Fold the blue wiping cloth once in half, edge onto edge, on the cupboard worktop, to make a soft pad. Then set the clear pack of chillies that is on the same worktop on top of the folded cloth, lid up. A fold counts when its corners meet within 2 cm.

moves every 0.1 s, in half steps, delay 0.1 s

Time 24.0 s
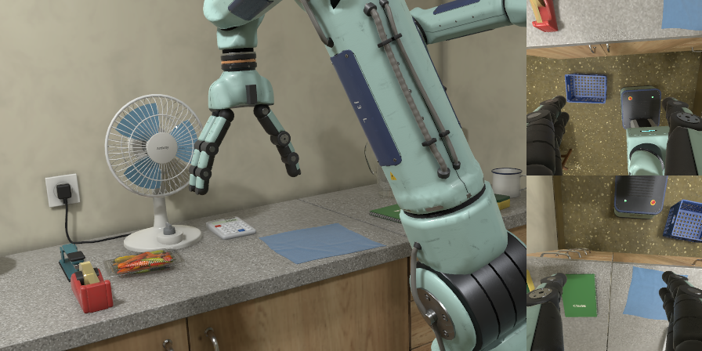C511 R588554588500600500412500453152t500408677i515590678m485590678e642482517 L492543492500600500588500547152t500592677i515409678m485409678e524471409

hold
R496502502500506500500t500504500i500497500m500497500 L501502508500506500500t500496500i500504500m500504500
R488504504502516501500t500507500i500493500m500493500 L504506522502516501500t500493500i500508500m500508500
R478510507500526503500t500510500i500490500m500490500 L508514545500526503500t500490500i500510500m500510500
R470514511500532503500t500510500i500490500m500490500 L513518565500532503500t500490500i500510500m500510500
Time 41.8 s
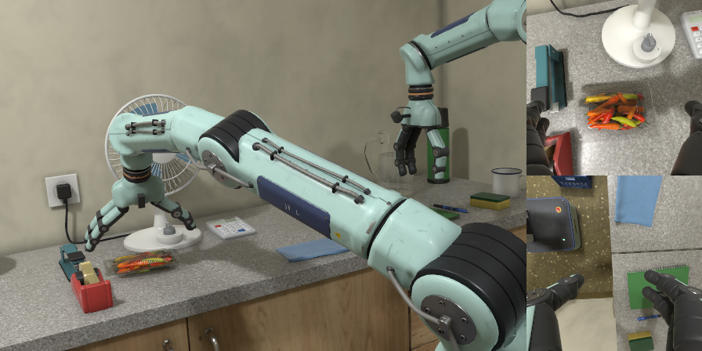C511 R594569598500600500463500593099t500439677i515560678m485560678e635486520 L423591568485590541594500534152t500620657i515382661m485382661e490529471

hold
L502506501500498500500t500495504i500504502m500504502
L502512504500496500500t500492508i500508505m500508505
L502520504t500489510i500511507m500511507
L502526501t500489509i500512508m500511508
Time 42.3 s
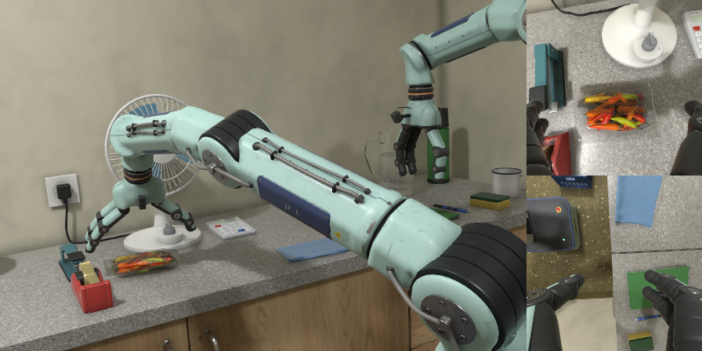C511 R594569598500600500463500593099t500439677i515560678m485560678e635486520 L423593569485590541593500536152t500614662i515387663m485387663e490529471

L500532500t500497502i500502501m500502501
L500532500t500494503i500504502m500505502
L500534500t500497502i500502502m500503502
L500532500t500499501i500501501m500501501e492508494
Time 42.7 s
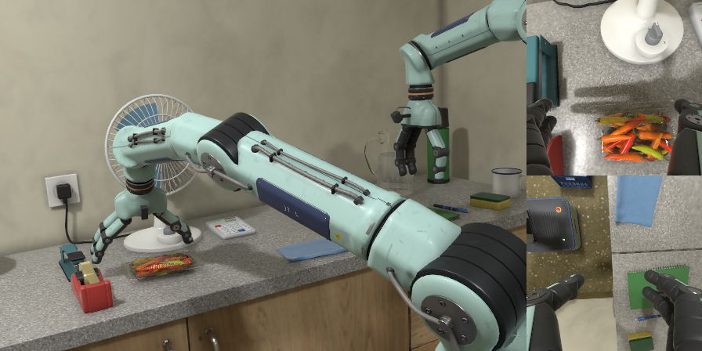C511 R594569598500600500463500593099t500439677i515560678m485560678e635486520 L423599569485590541593500536152t500605668i515394668m485395668e489531471

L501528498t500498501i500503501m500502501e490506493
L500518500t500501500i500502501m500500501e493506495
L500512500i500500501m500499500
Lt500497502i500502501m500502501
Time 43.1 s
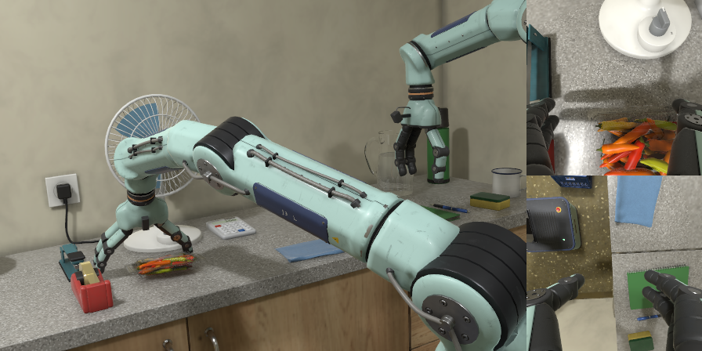C511 R594569598500600500463500593099t500439677i515560678m485560678e635486520 L424604569485590541593499536152t500604669i515397669m485396669e487532470

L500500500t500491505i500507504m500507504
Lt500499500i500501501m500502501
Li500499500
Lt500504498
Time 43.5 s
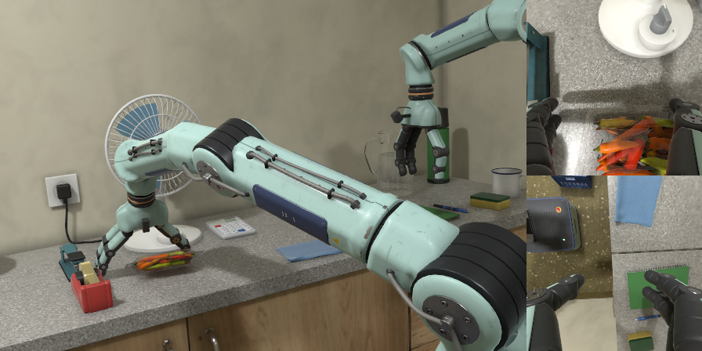C511 R594569598500600500463500593099t500439677i515560678m485560678e635486520 L424605569485590541593499536152t500601671i515399672m485399672e487532470

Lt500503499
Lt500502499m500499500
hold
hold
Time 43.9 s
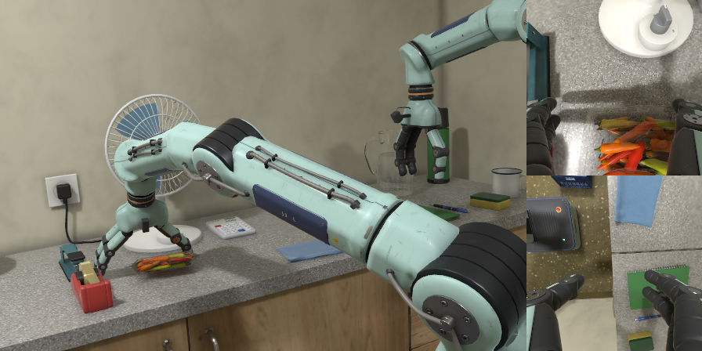C511 R594569598500600500463500593099t500439677i515560678m485560678e635486520 L423605569485590541593499536152t500605669i515398671m485397671e487532470

hold
L500492500
L500486500t500499501
L500480500
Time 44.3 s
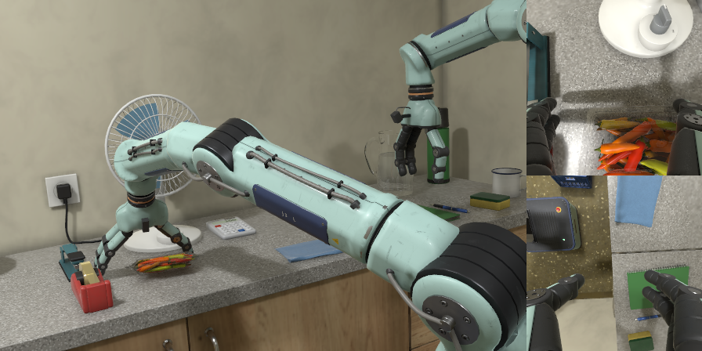C511 R594569598500600500463500593099t500439677i515560678m485560678e635486520 L423604569485590541593499536152t500605668i515398671m485397671e488532470

L501478498
L505470496494500498500
L513462492488502496500
L532464483483504496500
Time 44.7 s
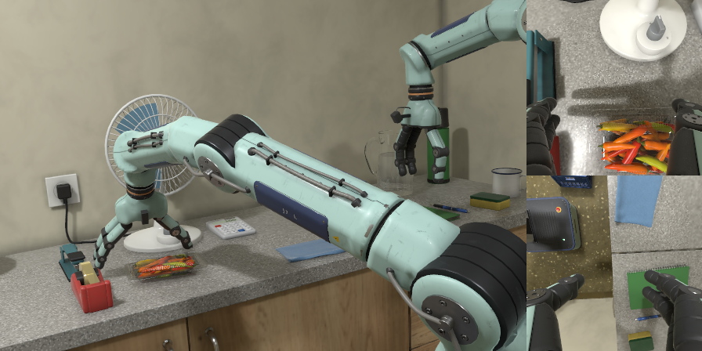C511 R594569598500600500463500593099t500439677i515560678m485560678e635486520 L424598568486591539593500536152t500604669i515398671m485397671e489531472

L546472474480504493500
L554482465479504492500
L556492466479506492500
L545498471480504493500
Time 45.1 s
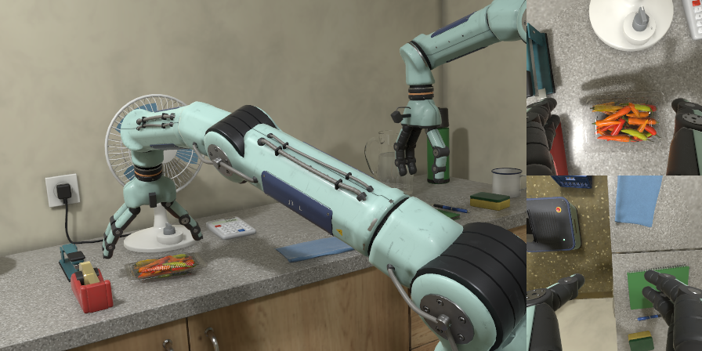C511 R594569598500600500463500593099t500439677i515560678m485560678e634486520 L434593562491596527595500532152t500604669i515398671m485397671e493524472

L533500481485502494500
L517502490
L506502495497502498500
hold
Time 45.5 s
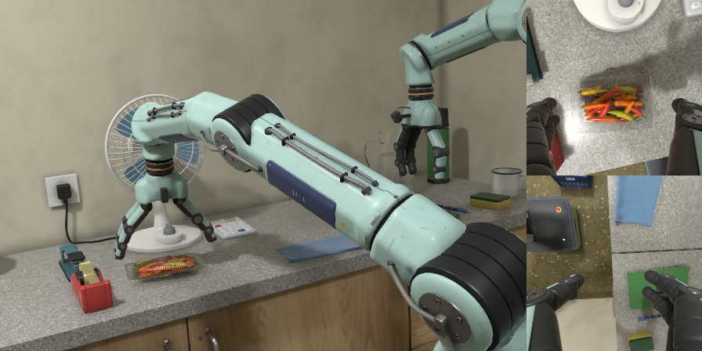C511 R594569598500600500463500593099t500439677i515560678m485560678e634486520 L439593558494598519595500531152t500604669i515398671m485397671e495523473

hold
L499512502500498500500
L496524502
L497536500
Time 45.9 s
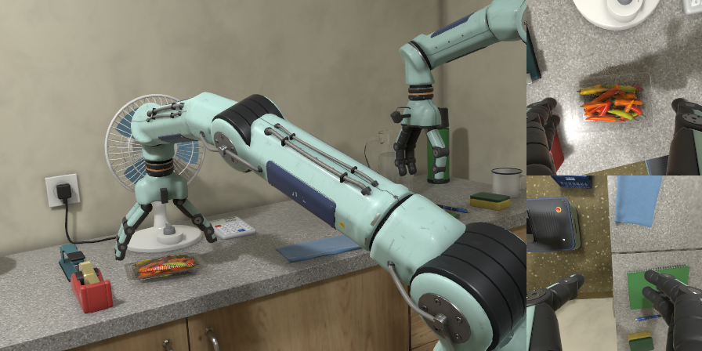C511 R594569598500600500463500593099t500439677i515560678m485560678e635486520 L439595558494598518595500531152t500604669i515398671m485397671e495524473

L498538499
L500536500
L500530500
L500522500
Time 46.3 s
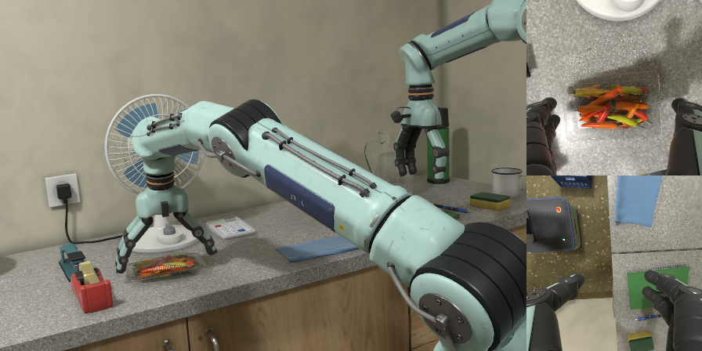C511 R594569598500600500463500593099t500439677i515560678m485560678e635486520 L439602558494598518595500531152t500604669i515398671m485397671e493526473

L500514500
hold
hold
hold
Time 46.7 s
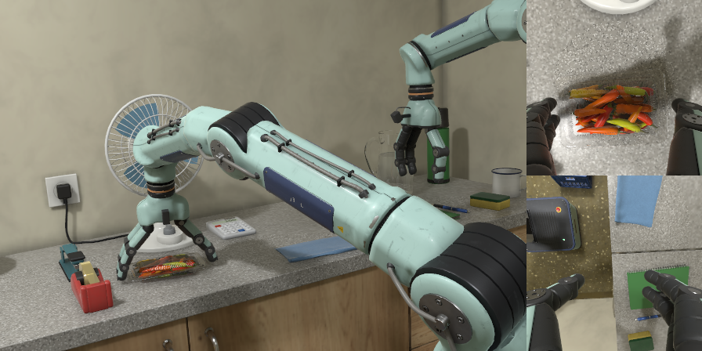C511 R594569598500600500463500593099t500439677i515560678m485560678e635486520 L439605558494598518595500531152t500604669i515398671m485397671e493526473

Lt500495503i500503502m500505503
Lt500491505i500507504m500508505
Lt500489507i500510506m500511507
Lt500489505i500511506m500512505
Lt500500499i500499500m500502501
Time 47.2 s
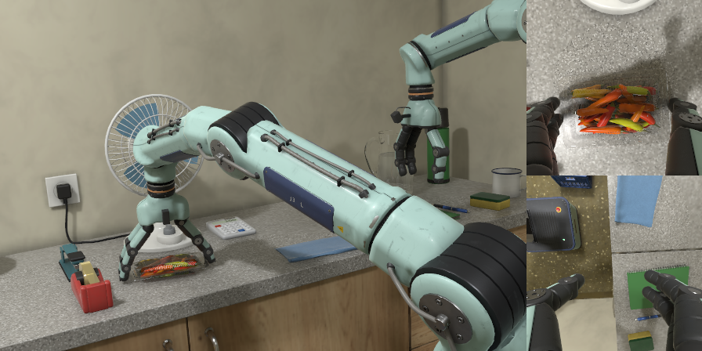C511 R594569598500600500463500593099t500439677i515560678m485560678e635486520 L439605558494598518595500531152t500598673i515403674m485402674e493526473

Lt500497501i500501500m500504501
L500502500t500492503i500504501m500507503
Lt500490504i500506502m500509503
Lt500490505i500506503m500509504
hold
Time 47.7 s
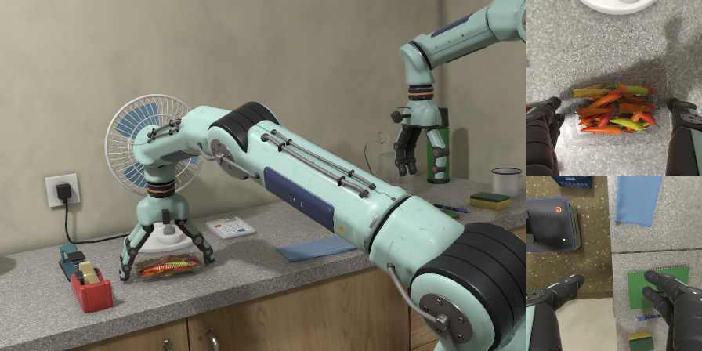C511 R594569598500600500463500593099t500439677i515560678m485560678e635486520 L439605558494598518595500531152t500598674i515403675m485403675e493526473

hold
Li500506502
hold
L500498500
L500490500
L502478501
L504466501
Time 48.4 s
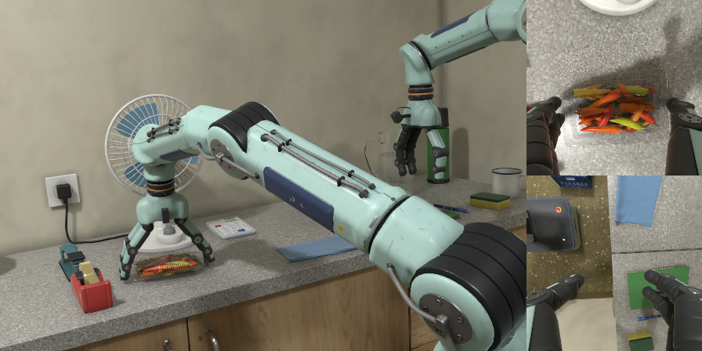C511 R594569598500600500463500593099t500439677i515560678m485560678e635486520 L439603558494598518595500531152t500598674i515404674m485403675e494526473

L510462503
L518464506
L517472507
L509486504
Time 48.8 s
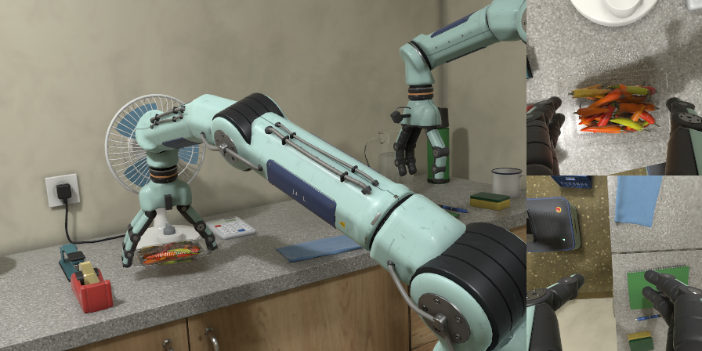C511 R594569598500600500463500593099t500439677i515560678m485560678e635486520 L442596559494598519595500531152t500598674i515404674m485403675e495523473

hold
hold
hold
L518498506
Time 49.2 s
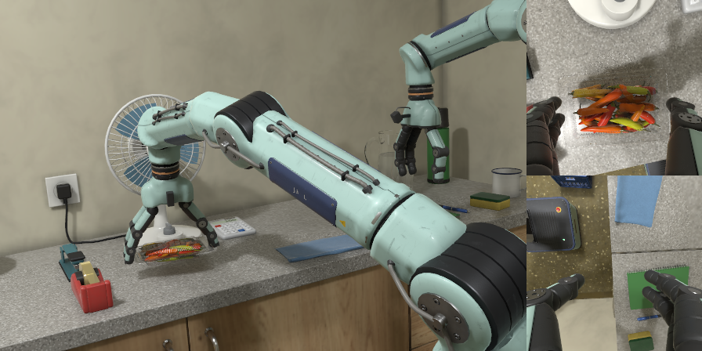C511 R594569598500600500463500593099t500439677i515560678m485560678e635486520 L442596560494598518595500531152t500598674i515404674m485403675e496522473

L538496512500498500500
L562492520
L581490528
L593492531e534464504
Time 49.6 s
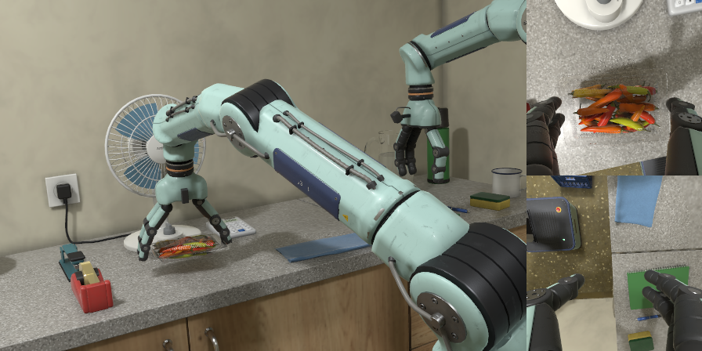C511 R594569598500600500463500593099t500439677i515560678m485560678e634486520 L454595563494598518595500532152t500598674i515404674m485403675e501516473

L597490532500498500500e533468506
L599490533
L601490534
L601492534498500499500
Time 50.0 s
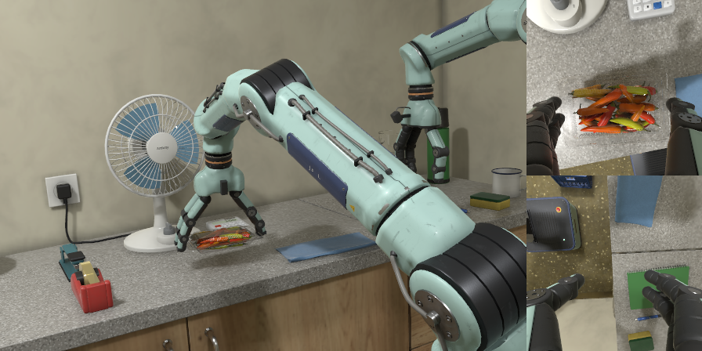C511 R594569598500600500463500593099t500439677i515560678m485560678e634486520 L472593569493598518594500533152t500598674i515404674m485403675e506511474

L600494532
L600494532500498500500
L601494534
L601496534
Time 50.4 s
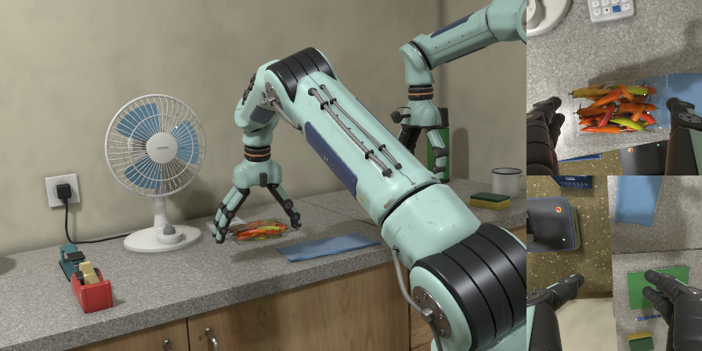C511 R594569598500600500463500593099t500439677i515560678m485560678e634486520 L497592577493598518594500534152t500598674i515404674m485403675e519506479

L599500533
L599504533501498498500
L597508532
L590518529
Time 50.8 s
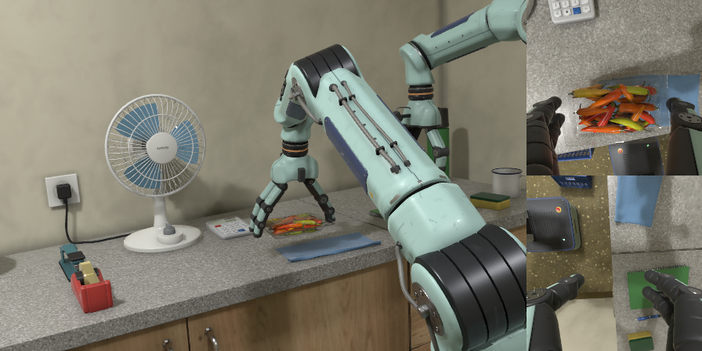C511 R594569598500600500463500593099t500439677i515560678m485560678e634486520 L518593584493598518594500535152t500598674i515404674m485403675e530506485

L578528525e533518526
L555536519e520520524
L535540513e512518518
L515536506e504514512
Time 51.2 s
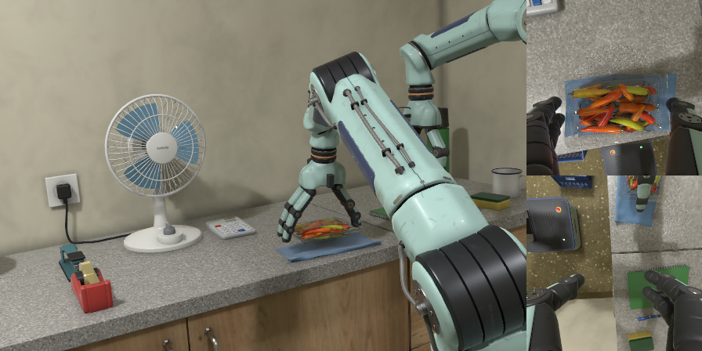C511 R594569598500600500463500593099t500439677i515560678m485560678e635486520 L530600588493598518594500535152t500598674i515404674m485403675e535510489

L506528502e500510507
L500514500e498504503
Le497500500
hold
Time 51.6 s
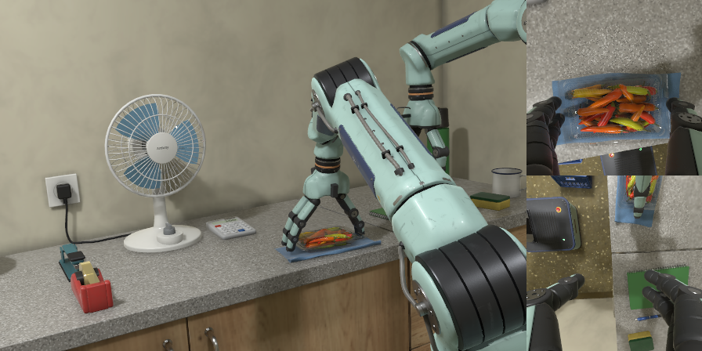C511 R594569598500600500463500593099t500439677i515560678m485560678e635486520 L531604589493598518594500535152t500598674i515404674m485403675e535512490

hold
L500500497500498500500t500493503i500504502m500506503
Lt500498501i500501501m500502501
L500498500t500501500i500499500m500500499
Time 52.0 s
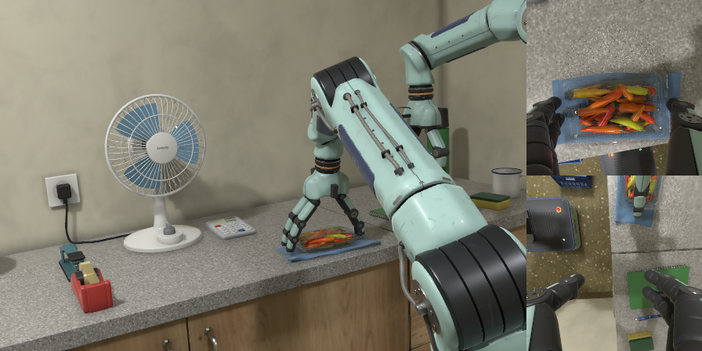C511 R594569598500600500463500593099t500439677i515560678m485560678e635486520 L531604588493598518593500536152t500598673i515403674m485403674e535511490

Li500500499m500500499
Lt500501499i500499499m500499499
hold
Lt500503497i500496497m500496498
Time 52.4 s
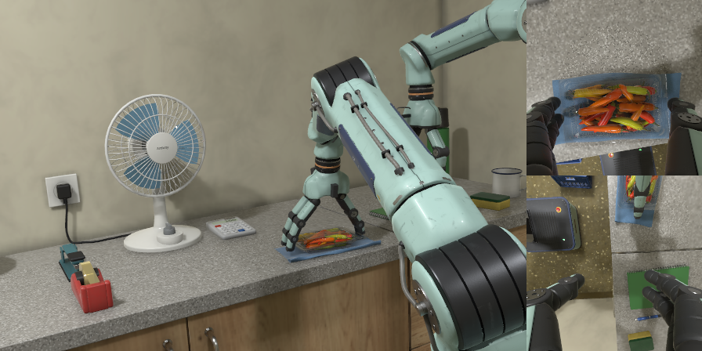C511 R594569598500600500463500593099t500439677i515560678m485560678e635486520 L531604588493598518593500536152t500599673i515402673m485402673e535511490

Lt500507495i500493495m500493496
Lt500509494i500490493m500491494
Lt500507495
Li500496498
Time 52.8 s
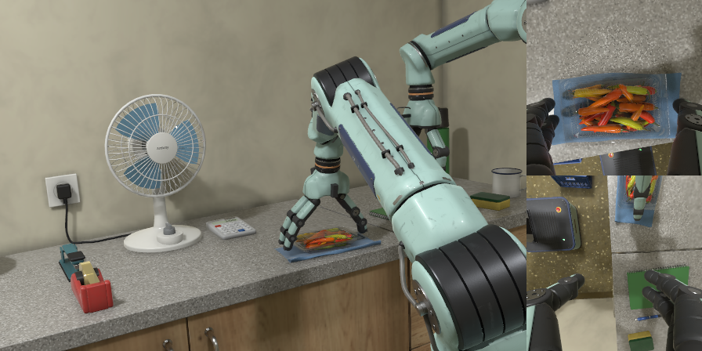C511 R594569598500600500463500593099t500439677i515560678m485560678e635486520 L531604588493598518593500536152t500608667i515393667m485394668e535511490

hold
L500496500
L501478498
L500456497
L496426488
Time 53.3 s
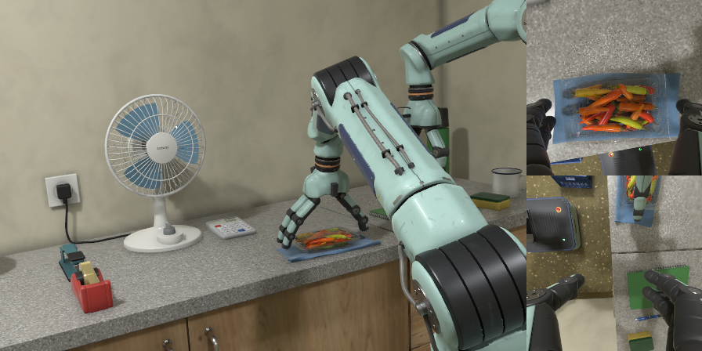C511 R594569598500600500463500593099t500439677i515560678m485560678e635486520 L531601588493598518593500536152t500609665i515392667m485392667e536510489

L495408477
L495400462
L491408450
L488422440
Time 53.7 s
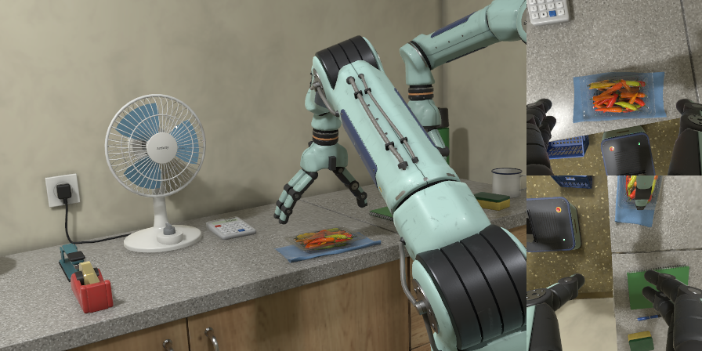C511 R594569598500600500463500593099t500439677i515560678m485560678e634486520 L530584584493598519593500536152t500609665i515392667m485392667e536502483

L488436438
L491456447
L494474464
L498490482
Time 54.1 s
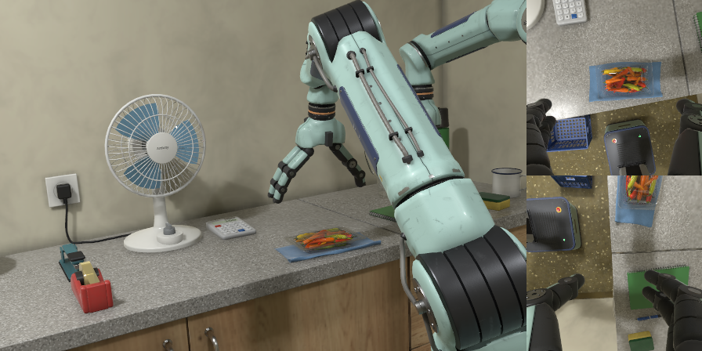C511 R594569598500600500463500593099t500439677i515560678m485560678e634486520 L528570571493598519593499536152t500609665i515392667m485392667e533489469

L499496494
hold
hold
hold
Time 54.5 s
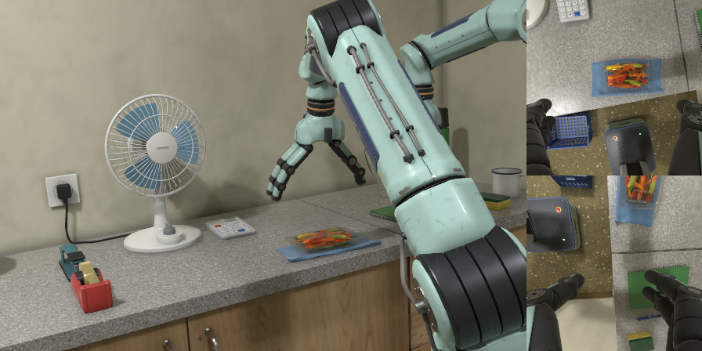C511 R594569598500600500463500593099t500439677i515560678m485560678e635486520 L527569569493598518593500536152t500609665i515392667m485392667e533488468

hold
hold
hold
hold
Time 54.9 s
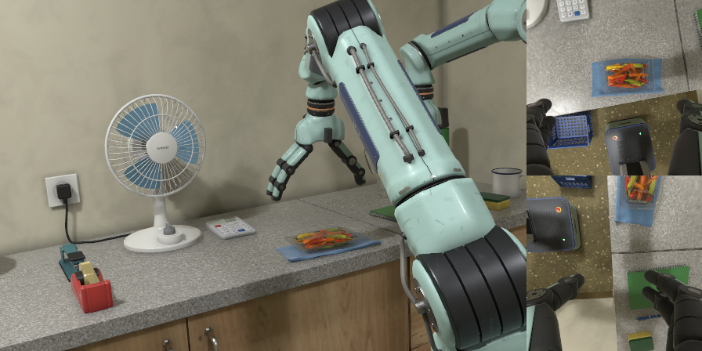C511 R594569598500600500463500593099t500439677i515560678m485560678e635486520 L527569569493598518593500536152t500609665i515392667m485392667e533489469

hold
hold
hold
hold
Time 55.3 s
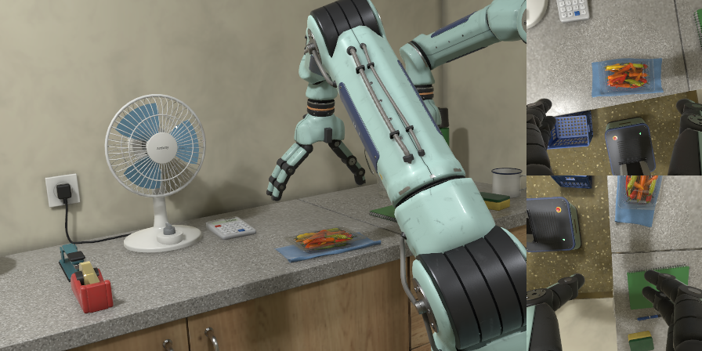C511 R594569598500600500463500593099t500439677i515560678m485560678e635486520 L527569569493598518593500536152t500609665i515392667m485392667e533489469

done
